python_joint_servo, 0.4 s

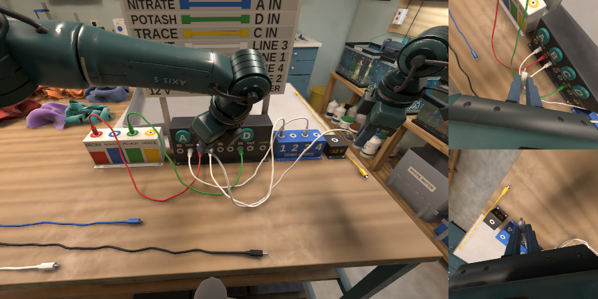R joints 115 66 -104 103 -89 86 -23, 485 -355 1020, 24 -6 -97, -83 50 -24, 12. L joints 113 4 -104 90 -91 97 -54, 479 19 1015, 35 35 -87, 70 -71 0, 12. Torso joints 356. Base. Camera 115 -5 1296, 78 -4 -62, -6 -100 0
right.servo_j([2.001, 1.152, -1.820, 1.798, -1.560, 1.509, -0.407])
right.gripper.move(0.012)
left.servo_j([1.969, 0.077, -1.819, 1.570, -1.586, 1.685, -0.941])
left.gripper.move(0.012)
torso.move(0.356)
base.move(0.000, 0.000, 0.000)

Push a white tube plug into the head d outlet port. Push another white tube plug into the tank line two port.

right.servo_j([1.943, 1.165, -1.770, 1.776, -1.532, 1.307, -0.249])
right.gripper.move(0.000)
left.servo_j([1.941, -0.010, -1.809, 1.482, -1.660, 1.592, -1.147])
left.gripper.move(0.000)
